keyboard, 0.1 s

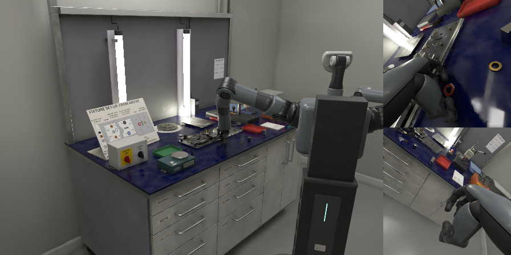R 895 559 1803, 0 100 0, -66 0 75, 10, tips 17 28 108, 26 65 109, 6 44 75, -13 40 67. L 213 730 1874, 3 100 -1, 5 -1 -100, 22, tips 17 -19 108, 26 -73 109, 6 -44 75, -13 -40 66. Base. Camera 733, 0 32 95, 100 0 0

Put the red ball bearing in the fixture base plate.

R> x1 L> x7 thumb 0 -3 0 index 0 3 0
